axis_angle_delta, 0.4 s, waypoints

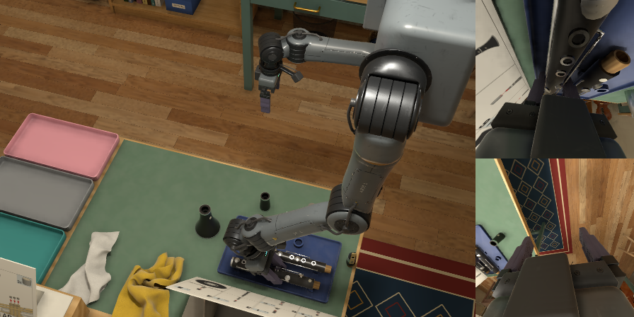R 385 -219 209, 0 0 -100, 0 -100 0, 94. L 218 266 28, -54 -1 -84, 1 -100 1, 37. Base. Camera 53 967 1592, 21 -55 -81, -95 -31 -4

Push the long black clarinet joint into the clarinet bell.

right position: 0.0 0.0 0.0
left position: 0.1 -0.1 2.7; rotation: 0.05 -1.00 0.00 3.0; gripper: 0.0
